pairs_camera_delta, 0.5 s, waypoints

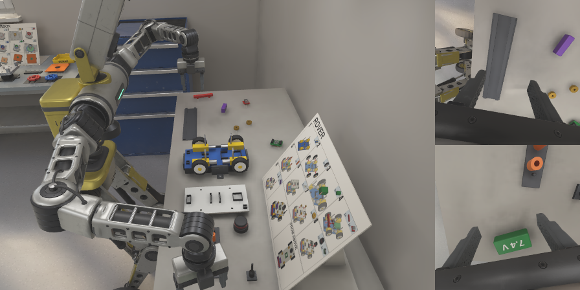R -35 333 730, 2 80 60, 93 -23 27, 88. L -104 -247 1346, 4 82 57, 100 -4 0, 66. Base. Camera 753, -3 -81 -59

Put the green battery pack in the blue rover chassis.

R: position x=+16 y=+36 z=-39 rotation rx=-0.5 ry=-3.5 rz=-3.3 | L: position x=-12 y=-68 z=+74 rotation rx=+0.2 ry=-0.2 rz=+0.3 | base forward=+0 left=+0 turn_left=+0.0
